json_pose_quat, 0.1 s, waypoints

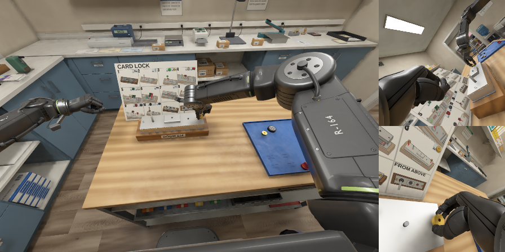R 605 -102 93, 0 0 -100, 79 -61 0, 18, tips 13 22 104, 20 53 106, 5 54 105, -8 36 47, -18 35 43. L 597 321 170, 29 -62 -73, -24 69 -68, 0, tips 29 -54 85, 17 -35 54, 4 -34 54, -8 -32 49, -19 -32 46. Base. Head -5 48. Camera 133 -5 550, 66 -6 -75, -9 -100 0
{"right": {"position": [0.605, -0.102, 0.093], "rotation": [0.000, -0.897, -0.442, 0.001], "gripper": 0.018, "thumb": [0.013, 0.022, 0.104], "index": [0.020, 0.053, 0.106], "middle": [0.005, 0.054, 0.105], "ring": [-0.008, 0.036, 0.047], "little": [-0.018, 0.035, 0.043]}, "left": {"position": [0.597, 0.321, 0.170], "rotation": [0.094, -0.169, 0.915, -0.355], "gripper": 0.000, "thumb": [0.029, -0.054, 0.085], "index": [0.017, -0.035, 0.054], "middle": [0.004, -0.034, 0.054], "ring": [-0.008, -0.032, 0.049], "little": [-0.019, -0.032, 0.046]}, "base": [0.000, 0.000, 0.000], "head": [-0.086, 0.838]}

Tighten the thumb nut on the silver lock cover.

{"right": {"position": [0.604, -0.102, 0.093], "rotation": [0.000, -0.898, -0.440, 0.003], "gripper": 0.024, "thumb": [0.013, 0.019, 0.105], "index": [0.021, 0.056, 0.106], "middle": [0.005, 0.057, 0.105]}, "left": {"position": [0.598, 0.320, 0.170], "thumb": [0.029, -0.055, 0.085], "index": [0.017, -0.035, 0.053], "ring": [-0.008, -0.032, 0.050], "little": [-0.018, -0.031, 0.046]}, "base": [0.000, 0.001, 0.000], "head": [-0.089, 0.838]}
